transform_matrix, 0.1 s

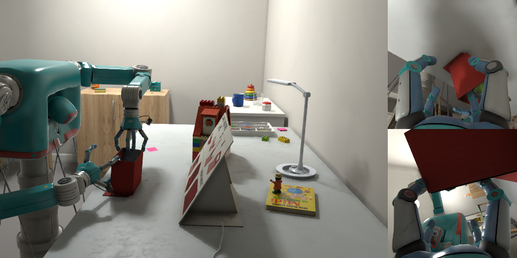R 280 -80 112, 21 97 9, -90 23 -38, 113, tips 0 -63 123, 64 0 123, 0 63 123, -63 0 123. L 349 85 118, 0 -17 -98, 100 0 0, 80, tips 0 46 123, 46 0 123, 0 -47 123, -46 0 123. Base. Camera 645 -1297 538, -4 97 -23, 100 4 2
right matrix: 0.390 -0.895 0.214 0.280 0.003 0.233 0.972 -0.080 -0.921 -0.379 0.093 0.112; gripper: 0.113; thumb: 0.000 -0.063 0.123; index: 0.064 0.000 0.123; middle: 0.000 0.063 0.123; ring: -0.063 0.000 0.123
left matrix: -0.003 1.000 0.002 0.349 0.985 0.003 -0.174 0.085 -0.174 0.002 -0.985 0.118; gripper: 0.080; thumb: 0.000 0.046 0.123; index: 0.046 0.000 0.123; middle: 0.000 -0.047 0.123; ring: -0.046 0.000 0.123
base: 0.000 0.000 0.000

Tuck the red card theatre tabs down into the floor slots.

right matrix: 0.393 -0.894 0.214 0.280 0.003 0.233 0.972 -0.080 -0.919 -0.382 0.094 0.111; gripper: 0.111; thumb: 0.000 -0.061 0.123
left matrix: -0.003 1.000 0.002 0.348 0.985 0.003 -0.174 0.085 -0.174 0.002 -0.985 0.118; thumb: 0.000 0.047 0.123; ring: -0.044 0.000 0.123
